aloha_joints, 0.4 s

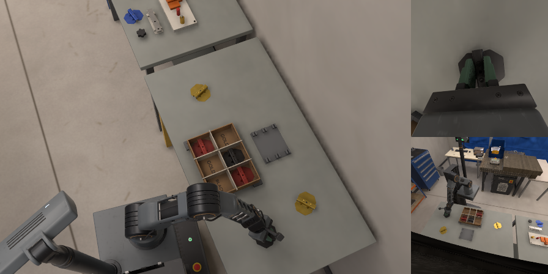R joints 100 37 118 -110 17 -45, -77 -466 28, -36 -43 -83, -77 63 0, 20. Torso joints 533. Base. Camera -243 -131 1613, 38 -12 -92, -26 -97 2
[1.750, 0.649, 2.063, -1.920, 0.298, -0.778, 0.21, 0.533, 0.000, 0.000, 0.000]

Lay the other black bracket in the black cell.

[1.674, 0.487, 2.128, -1.475, 0.356, -1.106, 0.00, 0.533, 0.000, 0.000, 0.000]
